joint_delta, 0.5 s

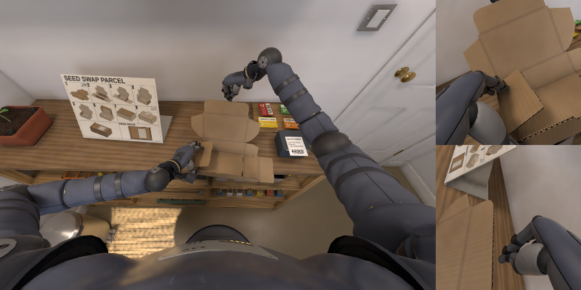R joints 58 17 -41 74 62 -74 -24, 650 -51 1031, 6 5 -100, 51 86 7, 0, tips 13 53 121, 20 41 121, 6 55 126, -13 51 122, -28 53 110. L joints 37 52 -83 125 -13 -49 97, 435 80 889, 24 -38 -89, -94 14 -31, 96, tips 16 9 122, 21 -98 126, 4 -106 125, -13 -107 122, -28 -104 102. Torso joints 765. Base. Head 0 56. Camera 120 0 1465, 56 0 -83, 0 -100 0

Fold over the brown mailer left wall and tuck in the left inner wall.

R482517501565493484539500t507529481i499489494m499484493r500500500l500500500 L504498497495513500495486t499499500i499506501m500500500r500500500l500500500 B500500500
